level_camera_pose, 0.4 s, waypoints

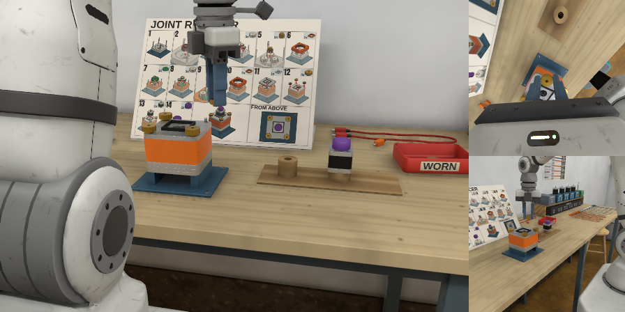R -33 180 772, 0 100 -1, 37 -1 -93, 24. Base. Camera 334, 0 35 94, 100 1 0
R492545443500600499537499407024 B500500500

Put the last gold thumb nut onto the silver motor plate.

R489546446500600499564499423019
